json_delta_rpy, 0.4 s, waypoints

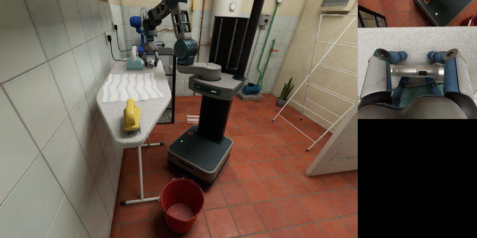R 102 -483 899, 0 0 -100, 100 -1 0, 73, tips 0 -46 157, 46 0 158, 0 46 158, -46 0 158. Camera 1037 425 1229, -70 -46 -55, -58 82 4

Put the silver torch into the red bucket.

{"arm": {"position": {"x": 0.0, "y": 0.1, "z": -2.3}, "grip": 0.42, "thumb": {"thumb_x": 0.0, "thumb_y": 5.0, "thumb_z": -0.1}, "index": {"index_x": -4.9, "index_y": 0.0, "index_z": -0.2}, "middle": {"middle_x": 0.0, "middle_y": -5.0, "middle_z": -0.1}, "ring": {"ring_x": 5.1, "ring_y": 0.0, "ring_z": -0.2}}}
